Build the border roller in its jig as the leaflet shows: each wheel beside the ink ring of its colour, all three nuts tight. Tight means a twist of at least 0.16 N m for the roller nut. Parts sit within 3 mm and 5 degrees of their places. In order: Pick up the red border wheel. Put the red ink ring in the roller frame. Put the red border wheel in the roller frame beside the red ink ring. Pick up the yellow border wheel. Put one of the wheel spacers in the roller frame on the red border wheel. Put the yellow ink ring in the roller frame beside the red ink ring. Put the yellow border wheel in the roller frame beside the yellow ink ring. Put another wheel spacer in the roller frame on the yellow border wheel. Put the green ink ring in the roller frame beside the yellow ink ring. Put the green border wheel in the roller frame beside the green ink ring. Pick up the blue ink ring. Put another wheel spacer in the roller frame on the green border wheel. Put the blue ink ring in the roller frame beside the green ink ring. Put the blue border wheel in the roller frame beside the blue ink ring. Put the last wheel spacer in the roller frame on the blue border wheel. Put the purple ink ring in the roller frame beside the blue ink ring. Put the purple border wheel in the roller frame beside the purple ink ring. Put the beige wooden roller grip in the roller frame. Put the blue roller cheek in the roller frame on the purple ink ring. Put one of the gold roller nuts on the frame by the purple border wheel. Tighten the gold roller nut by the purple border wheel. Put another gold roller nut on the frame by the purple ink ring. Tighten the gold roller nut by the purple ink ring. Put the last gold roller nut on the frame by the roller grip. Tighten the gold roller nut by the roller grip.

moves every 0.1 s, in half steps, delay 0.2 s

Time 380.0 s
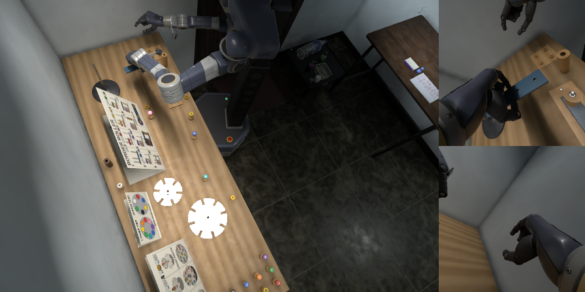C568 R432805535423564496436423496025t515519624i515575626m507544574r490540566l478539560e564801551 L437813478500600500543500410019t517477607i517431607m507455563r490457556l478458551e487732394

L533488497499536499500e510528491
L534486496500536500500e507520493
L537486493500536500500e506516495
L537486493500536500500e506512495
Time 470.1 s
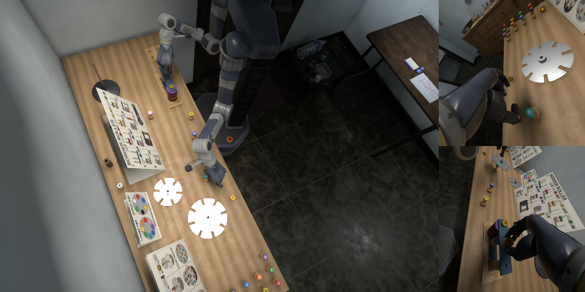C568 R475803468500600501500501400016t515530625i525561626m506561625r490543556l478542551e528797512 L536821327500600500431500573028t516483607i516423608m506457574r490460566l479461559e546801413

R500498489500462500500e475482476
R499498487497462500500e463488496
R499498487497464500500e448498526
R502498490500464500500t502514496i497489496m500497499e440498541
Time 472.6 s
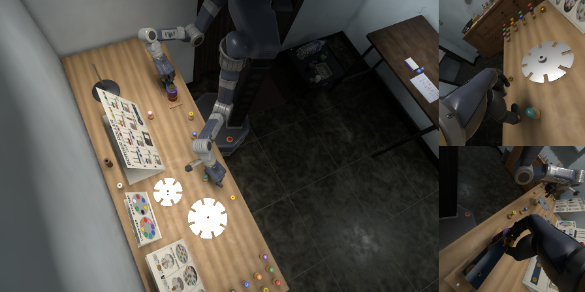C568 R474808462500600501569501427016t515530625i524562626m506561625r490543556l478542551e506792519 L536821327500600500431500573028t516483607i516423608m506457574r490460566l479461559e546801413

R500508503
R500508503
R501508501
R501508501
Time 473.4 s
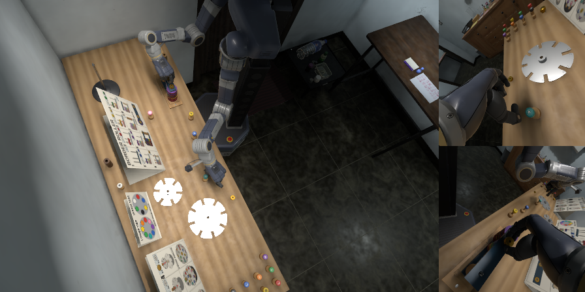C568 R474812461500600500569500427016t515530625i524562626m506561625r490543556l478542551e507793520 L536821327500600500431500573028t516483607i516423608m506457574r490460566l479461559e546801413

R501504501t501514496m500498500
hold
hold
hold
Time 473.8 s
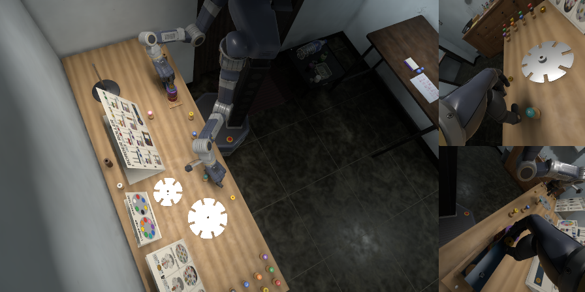C568 R474814461500600500569500427017t515530625i524562626m506561625r490543556l478542551e507793520 L536821327500600500431500573028t516483607i516423608m506457574r490460566l479461559e546801413

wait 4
R501500501500506500500
R501500501500520500500
R501500501500538500500
R501500501501558501500t503514496m500497499
R501500501501568501500
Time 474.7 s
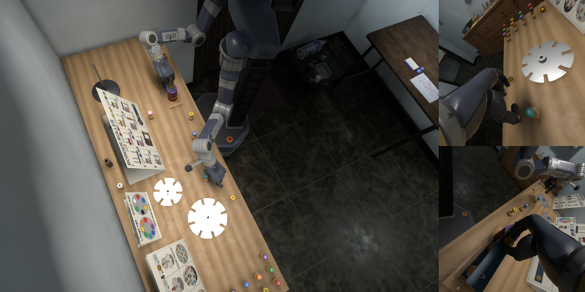C568 R474814461500600500560499420016t514530624i524561626m506561626r490543556l478542551e510795522 L536821327500600500431500573028t516483607i516423608m506457574r490460566l479461559e546801413

R501500504500570500500
R501500504499572501500
R500502503500572500500
R501502504500570500500
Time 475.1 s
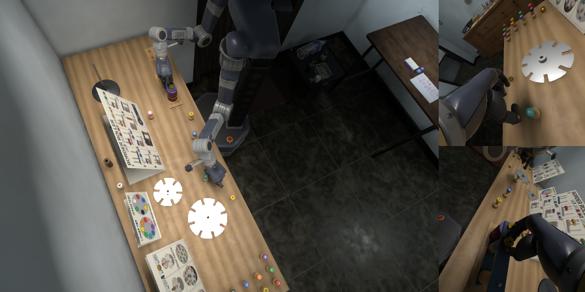C568 R474814461500600500513500401016t514530624i524561626m507561626r490543556l478542551e521801528 L536821327500600500431500573028t516483607i516423608m506457574r490460566l479461559e546801413

R503500503500570500500
R503502503500572500500
R503502503500572500500t505514496m499496498
R503502503500570500500
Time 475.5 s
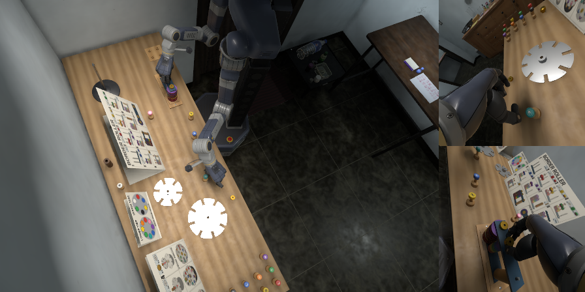C568 R474814462500600500459500409016t514530624i524561626m507561626r490543556l478542551e530803532 L536821327500600500431500573028t516483607i516423608m506457574r490460566l479461559e546801413

R503502503500570500500
R503502503501572499500
R503502503501572499500
R503500503500572500500
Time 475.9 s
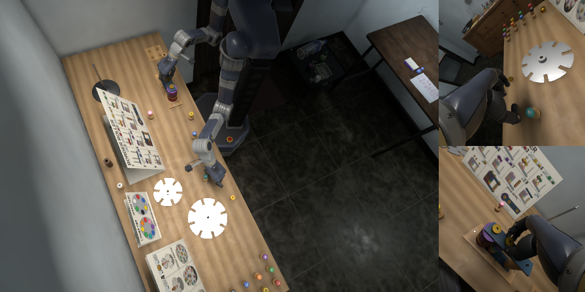C568 R474814462500600499417500444016t514530624i524561626m506561625r490543556l478542551e532804532 L536821327500600500431500573028t516483607i516423608m506457574r490460566l479461559e546801413

R504502502500572500500
R504502502501572499500
R504500502501572499500
R503500500501566499500
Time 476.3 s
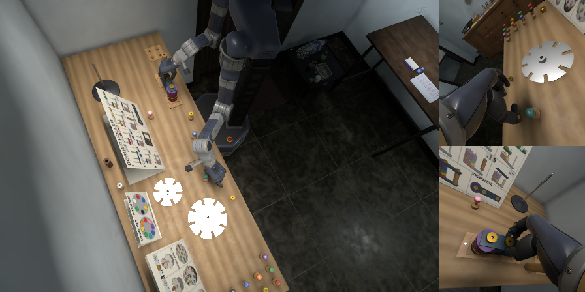C568 R474814462500600499400500496016t515530624i524562626m506561625r490543556l478542551e529802524 L536821327500600500431500573028t516483607i516423608m506457574r490460566l479461559e546801413

R501502501500554500500
R503502503500536500500
R503500503500516500500
hold
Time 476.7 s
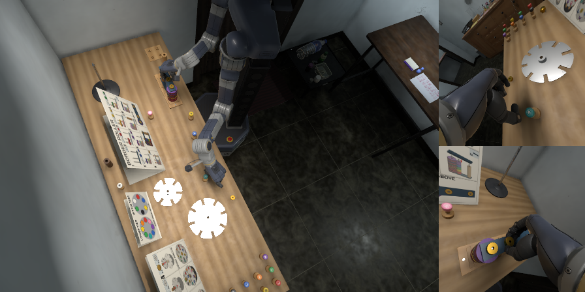C568 R474814462499600499409500541016t515530624i524562626m506561625r490543556l478542551e527798515 L536821327500600500431500573028t516483607i516423608m506457574r490460566l479461559e546801413

hold
R501502501500498497500t502508498i499494498m500498499
R501502501501492499500t500501500i500499500m500499500
R501498501500474500500t500499500i500501500m500501500
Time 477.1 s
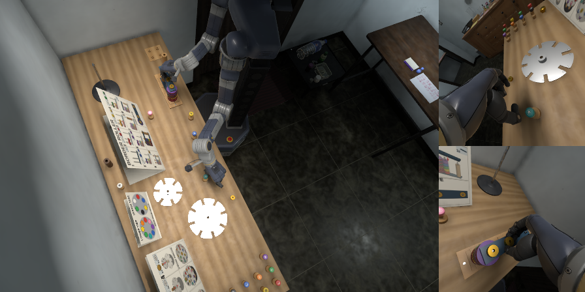C568 R474814462499600500410500544016t515530624i524562626m506561625r490543556l478542551e527798514 L536821327500600500431500573028t516483607i516423608m507457574r490460566l479461559e546801413

R503496503500454500500t500497500i500503500m500503500
R503492503500428500500t500496500i500503500m500504500
R503488503499408501500t500494500i500508499m500508500r500499502l500499501
R503488503497400500500t500496500i499506499r500498504l501498503
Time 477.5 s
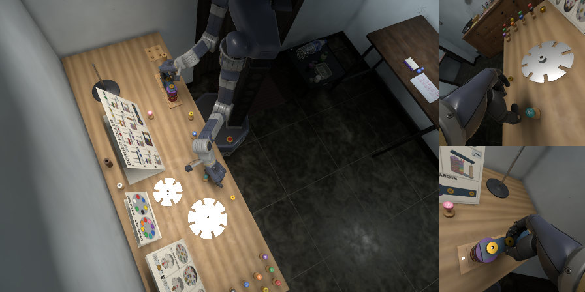C568 R474814462500600500403500526020t515528625i525564626m506562625r490543556l478542551e528800518 L536821327500600500431500573028t516483607i516423608m506457574r490460566l479461559e546801413

R503492503500398500500r500499503l501497504
R500496503499398501500i499500500r500499506l501499505
R499496501497398500500
R500496503499398501500m501500500r500500504l500499503
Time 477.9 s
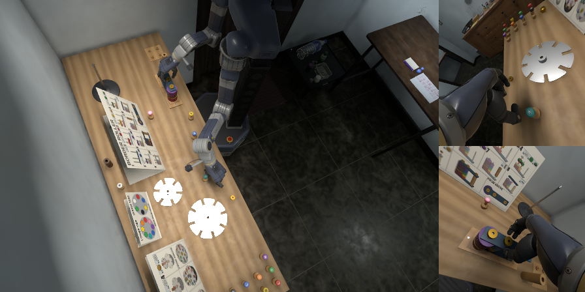C568 R475812462500600501416501445032t515523625i524571625m506570625r490541559l479539554e531804532 L536821327500600500431500573028t516483607i516423608m506457574r490460566l479461559e546801413

R500498503499398501500r500500502l500500502
R499500501499398499500r500500502l500500502
R499498501499398499500
R501498501500396500500e431470463
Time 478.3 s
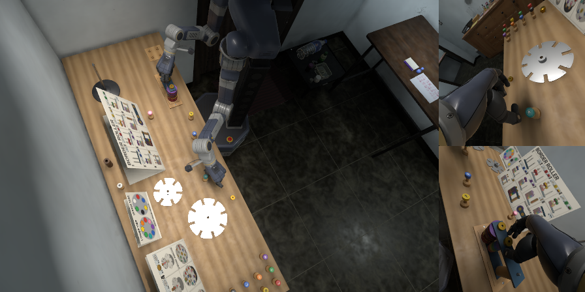C568 R474811462499600500470500404032t514523625i524570625m506570625r490541564l478539558e526803531 L536821327500600500431500573028t516483607i516423608m506457574r490460566l479461559e546801413

R501498501500396500500
R501496501500398500500
R500496503500400500500r500499501
R501496501500412500500e422446493
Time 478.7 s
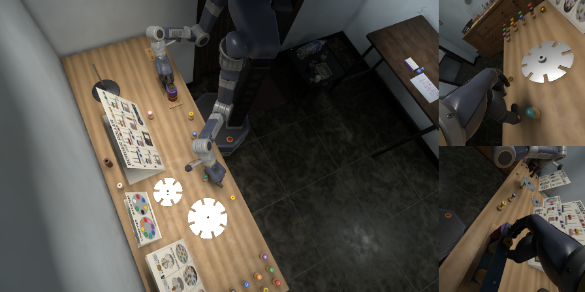C568 R474811462500600500556500417032t514523625i524570625m507570625r490541565l478539559e507794522 L536821327500600500431500573028t516483607i516423608m507457574r490460566l479461559e546801413

R503498500500424500500e416442515
R501500504500428500500e419434515
R501500504500422500500e421420502
R501500501500416500500e428406487
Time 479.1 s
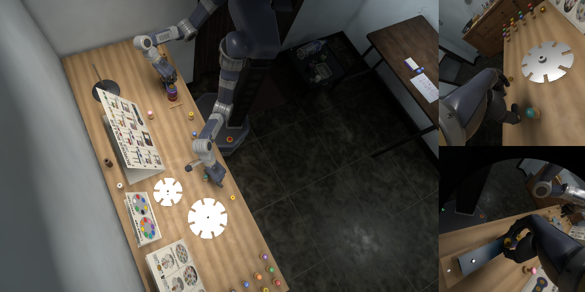C568 R474811461500600500593500463032t514523625i524570625m507570625r490540566l478539559e494785522 L536821327500600500431500573028t516483607i516423608m506457574r490460566l479461559e546801413

R501502501500412500500e443398471
R501504501500406500500e464400455
R501506501500402500500e482410446
R503508503500400500500e497430446
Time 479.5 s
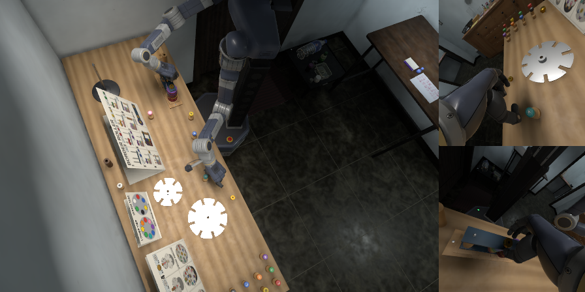C568 R474811462499600500594501535032t514523625i524570625m507570625r490540566l478539559e477759517 L536821327500600500431500573028t516483607i516423608m506457574r490460566l479461559e546801413

R503508503500412500500e506458459
R504508502500428500500e505466470
R503504503500456500500e502474482
R503500503501484499500
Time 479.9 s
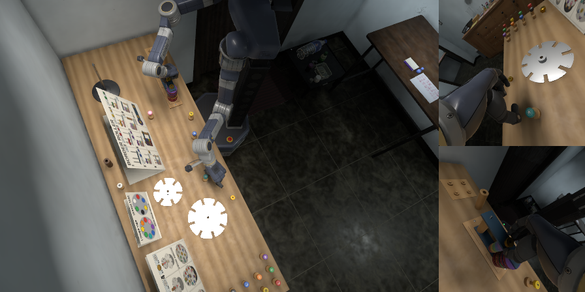C568 R474813462499600500555501584032t514523625i524570625m507570625r490540566l478539559e477750509 L536821327500600500431500573028t516483607i516423608m506457574r490460566l479461559e546801413

hold
R503500503500500500500
hold
hold
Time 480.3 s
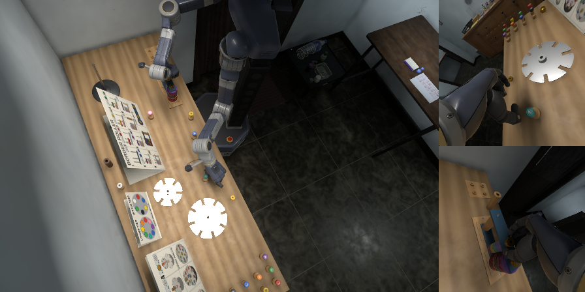C568 R474814462500600500536500593032t514523625i524570625m507570625r490540566l478539559e477746507 L536821327500600500431500573028t516483607i516423608m506457574r490460566l479461559e546801414

R501500501500502500500t501506500i500495500m500495500e501496499
R501500501500504500500e500488494
R501498501499506501500t500506500i500494500m500495500e499490496
R501498501499506501500t500505500i500494500m500495500e499490499
R503498503500506500500t500505500i500494500m500495500
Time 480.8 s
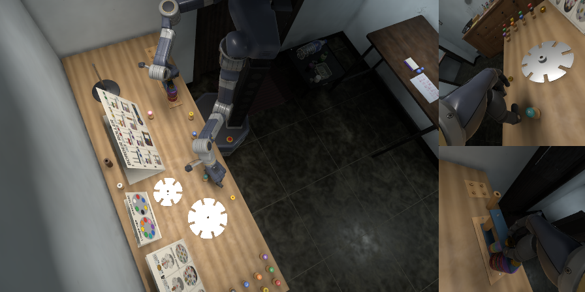C568 R474814462500600500538500593025t515527625i524566626m507566625r490540566l478539559e477745507 L536821327500600500431500573028t516483607i516423608m506457574r490460566l479461559e546801413

R501500501500508500500t500501500i500499500m499500500
R503500500500520500500t501507498i499497499m499498499r500500499
R501500501500538500500t502512496i499495498m500496498r500500497l501500498
R500500503499560499500t502516495i499492497m500493497
